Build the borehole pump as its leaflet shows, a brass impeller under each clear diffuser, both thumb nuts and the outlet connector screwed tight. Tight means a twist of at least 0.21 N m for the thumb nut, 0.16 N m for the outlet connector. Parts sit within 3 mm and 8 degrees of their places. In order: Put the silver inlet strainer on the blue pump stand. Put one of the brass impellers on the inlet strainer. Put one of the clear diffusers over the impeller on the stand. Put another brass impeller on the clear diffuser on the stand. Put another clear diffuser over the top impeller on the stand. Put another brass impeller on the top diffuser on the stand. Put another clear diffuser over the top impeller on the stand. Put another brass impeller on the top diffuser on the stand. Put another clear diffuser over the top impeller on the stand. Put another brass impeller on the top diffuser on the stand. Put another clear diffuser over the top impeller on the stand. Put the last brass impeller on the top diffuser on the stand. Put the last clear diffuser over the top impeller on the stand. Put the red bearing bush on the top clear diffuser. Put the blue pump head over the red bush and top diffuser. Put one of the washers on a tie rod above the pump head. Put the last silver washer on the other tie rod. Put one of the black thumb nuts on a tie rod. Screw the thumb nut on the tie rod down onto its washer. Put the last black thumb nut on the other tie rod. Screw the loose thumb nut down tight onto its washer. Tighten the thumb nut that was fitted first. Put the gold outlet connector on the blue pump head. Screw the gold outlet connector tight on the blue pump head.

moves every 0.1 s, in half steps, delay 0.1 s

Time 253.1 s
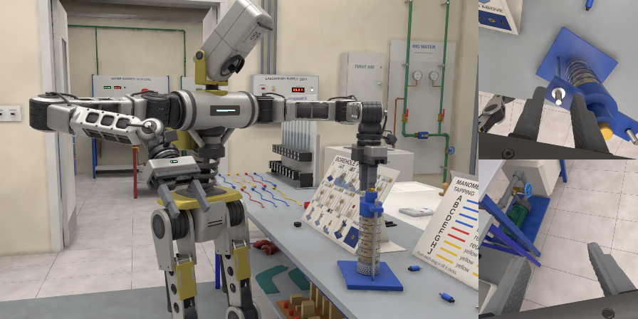C507 R476555464546569445423500436065e383505514 L591557543499600499526500403030e594504616

L537462555497484515500
L551474573494478519500e514496580
L555478582493474517500e510494589
L558478583494472514500
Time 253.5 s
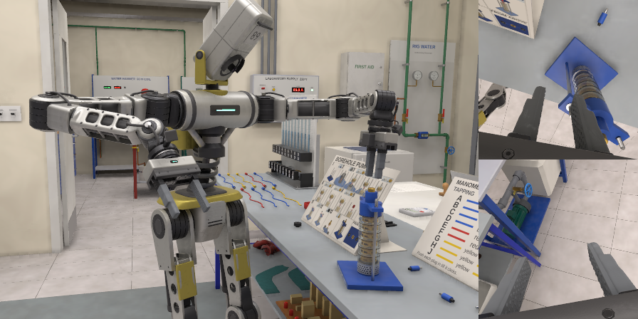C507 R476554464546569445423500436065e383504514 L601550558488599494540499409030e597502632

L561478583497470511500
L564480582498470505500
L565482583500468500500
L566484585504468498500
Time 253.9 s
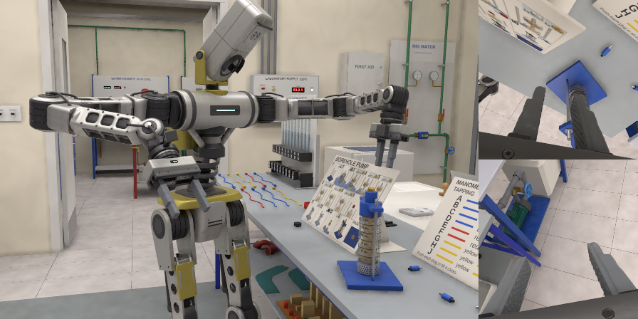C507 R476554464546569445423500436065e383505514 L615545576485598489561500420030e596502648

L566488585504468495500
L566496585506466495500
L562512590508464494500
L555528589508466494500
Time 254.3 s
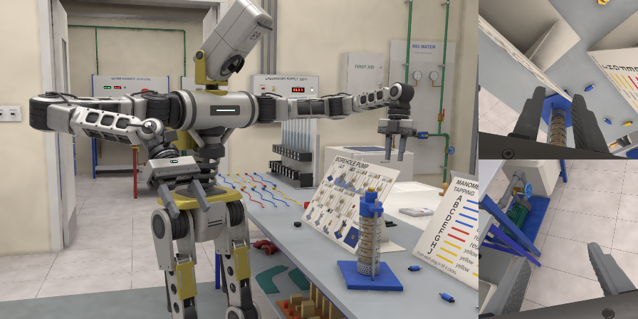C507 R476554464546569445423500436065e383505514 L629545595492599490579500439030e593503659

L548544585508466494500
L540558583509466495500
L531570578509468495500
L524578573509468495500
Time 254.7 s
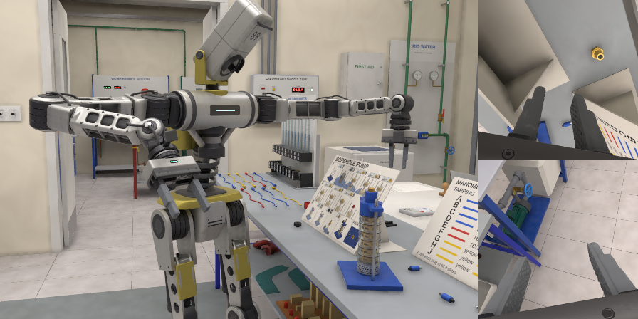C507 R476554464546569445423500436065e383505514 L638557613497600494592500460030e590505669

L519582569508470498500
L517584568508472498500
L513584570507472496500
L511582571505472497500
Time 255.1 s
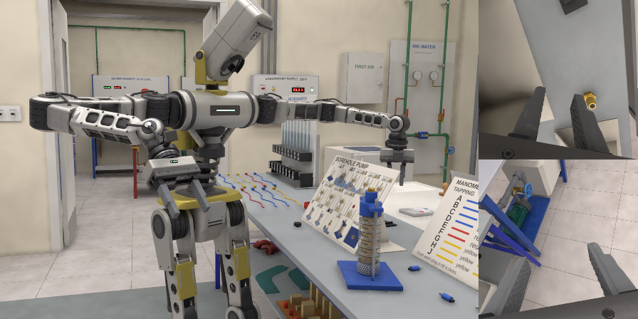C507 R476554464546569445423500436065e383505514 L642575628500600500598500482030e587507673

L512580572504472500500
L513578574503472501500
L510576576500472500500
L508570577499472498500
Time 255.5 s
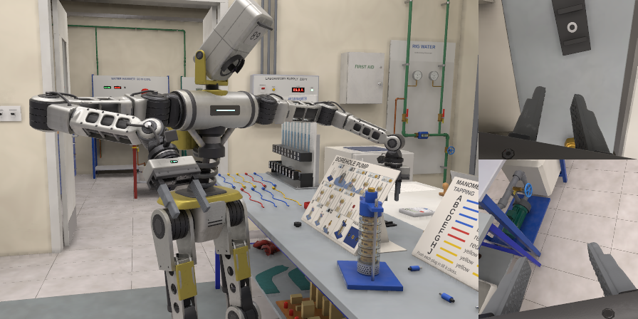C507 R476554464546569445423500436065e383505514 L644593645499600502600501503030e586509675

L506564573497474499500
L505554563497478499500
L505536545497486499500
L502520526499492498500e504498495
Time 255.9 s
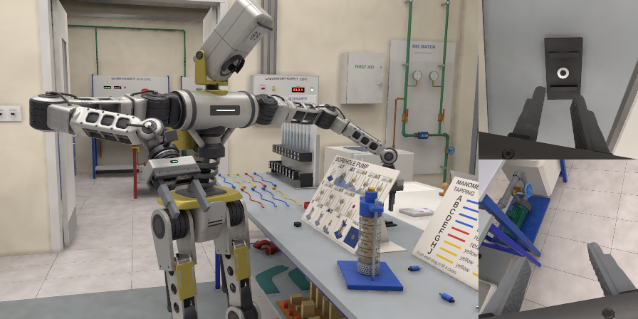C507 R476554464546569445423500436065e383505514 L645604658499600500598501520030e586511674

L501508511e503496496
hold
hold
hold
L498514501500500500493
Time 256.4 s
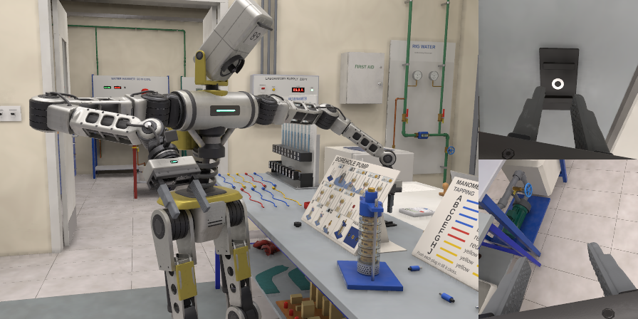C507 R476554464546569445423500436065e383505514 L646605660500600500598500521030e587511674

L498528501
L500540500
L501542502
L500532500
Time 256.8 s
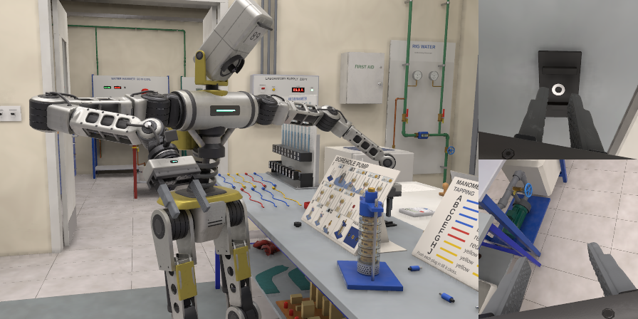C507 R476554464546569445423500436065e383505514 L645612660500600500598500521023e588515670

L500518500
hold
L500502500
L500502500500500500490
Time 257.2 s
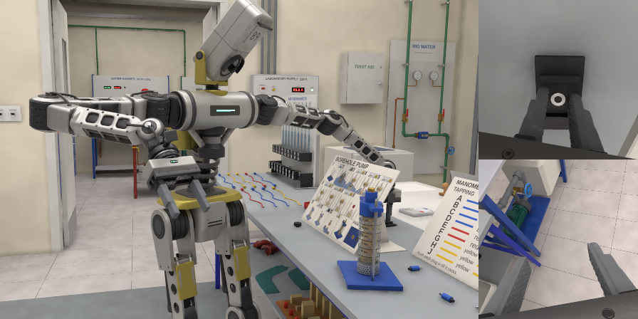C507 R476554464546569445423500436065e383505514 L645615660500600500598500521023e589516668

hold
hold
hold
hold
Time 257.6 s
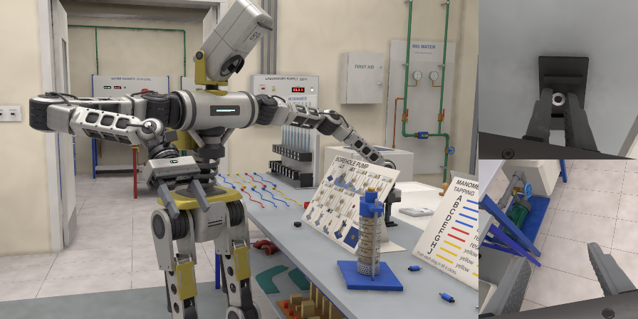C507 R476554464546569445423500436065e383505514 L645615660500600500598500521015e589516668

hold
L500488500
L501472497
L504452487498500501500
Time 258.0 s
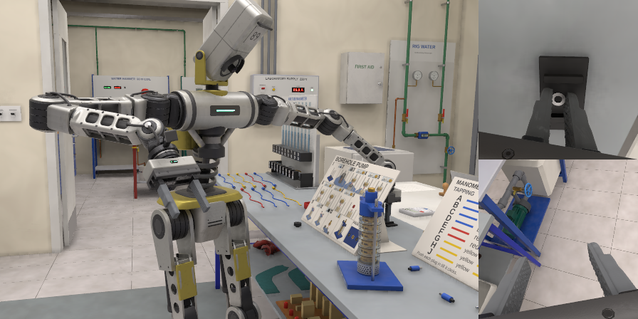C507 R476554464546569445423500436065e383505514 L646613660500600500598500521015e588515670

L507438470496498500500
L512434444495498498500
L519436423493496499500
L521438413491496500500
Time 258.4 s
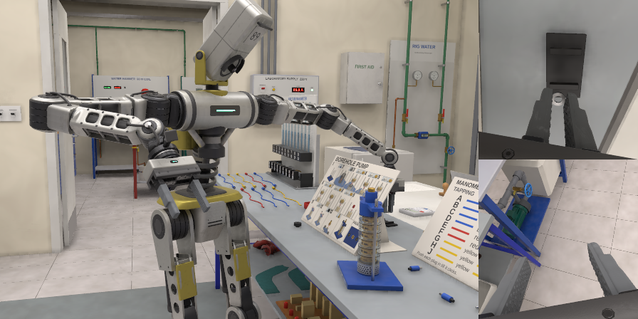C507 R476554464546569445423500436065e383505514 L648600651501600497598500522015e587510672

L519440409490496498500
L514440410492494497500
L509440408493494499500
L504442406493494499500
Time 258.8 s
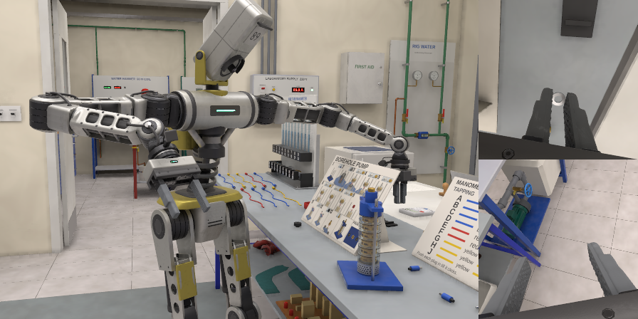C507 R476554464546569445423500436065e383505514 L651587631502599490597500526015e590509668

L499444406495494498500e516486469
L494446404496494497500
L491446403495492498500
L486448406496492500500
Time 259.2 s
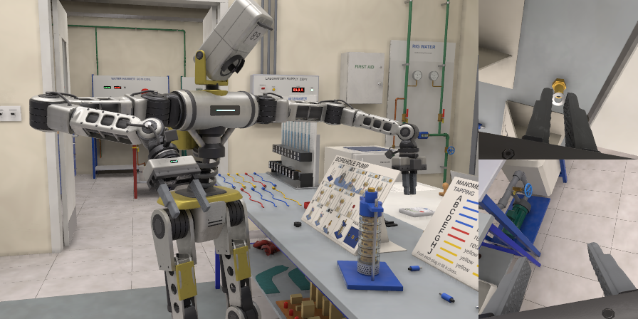C507 R476554464546569445423500436065e383505514 L651574610504599487595500531015e593507661

L483450405498492501500
L478454404500492500500
L473458404502492499500
L469462404503492501500
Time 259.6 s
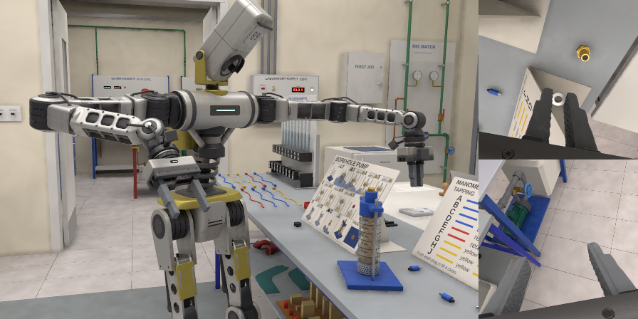C507 R476554464546569445423500436065e383505514 L646564590505599486593500537015e596505650

L465468406504494503500e506480429
L459472407506494504500e505482423
L454474407508494503500e502488416
L452480406509494504500e494492413
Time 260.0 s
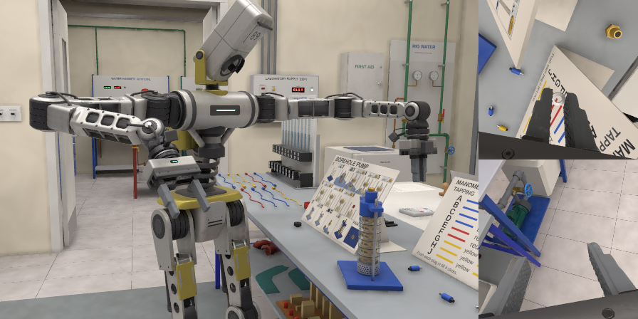C507 R476555464546569445423500436065e383505514 L638557569504599490591500542015e597501633

L448484408509494504500e489490409
L444488409509496504500e482492408
L444490412509498504500e474490405
L439492412509498504500
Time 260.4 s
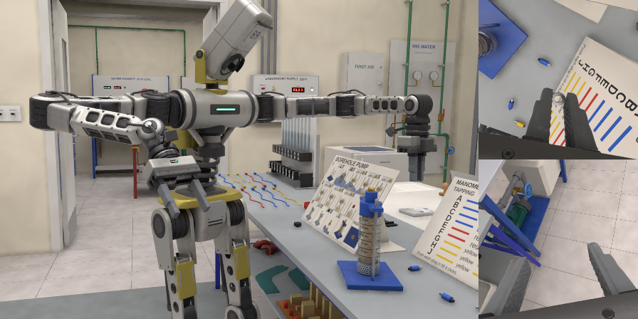C507 R476555464546570445423500436065e383505514 L627554549501600497589500545015e593499612

L436492414509500504500
L432496416506506504500
L429502419503510501500
L425508424500514500500
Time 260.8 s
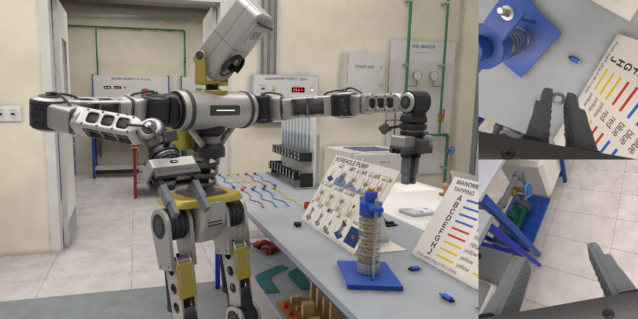C507 R476554464546569445423500436065e383505514 L612552530498600503590500543015e583499593

L422510427497518499500
L423512434495522498500
L430512442495522498500e466500468
L448510459497516499500
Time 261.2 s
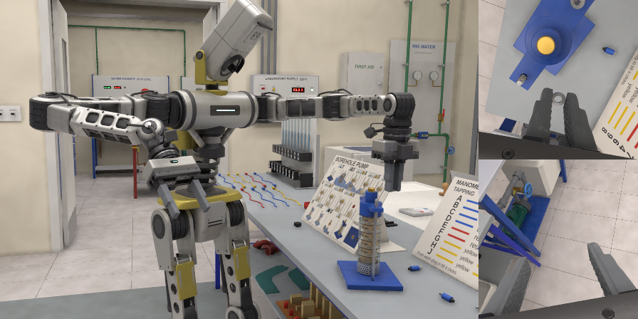C507 R476554464546569445423500436065e383505514 L595555515499600501595500530015e575501582

L468504476497508499500
L486504489
hold
hold
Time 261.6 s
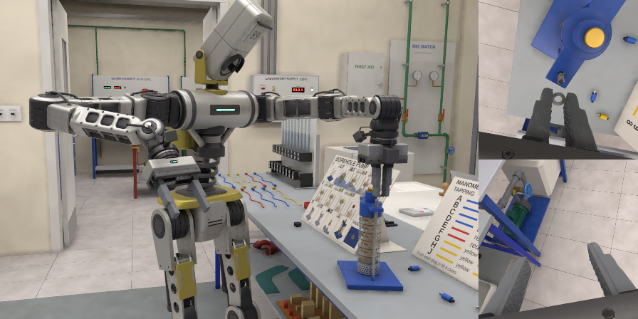C507 R476554464546569445423500436065e383504514 L589556510500600500597500524015e572501580

hold
L499500507
L497502515
L496502518
